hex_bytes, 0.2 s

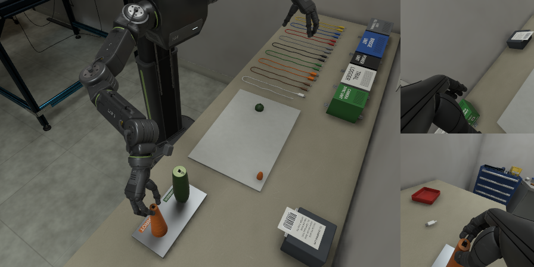R -125 670 338, 37 90 -24, -51 -2 -86, 21, tips 13 21 104, 20 52 106, 5 55 106, -8 35 47, -18 35 43. L 328 457 882, 0 100 0, -71 0 70, 81, tips 13 10 103, 18 -89 104, 3 -90 105, -11 -90 102, -24 -88 86. Base. Camera 828, 0 75 67, 100 0 0

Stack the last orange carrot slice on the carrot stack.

8008008008008008008407FF7878008008B180180088A8018017EA8247FB80581A800800800800800800000800800800800800800800800800800800800800800800800800800
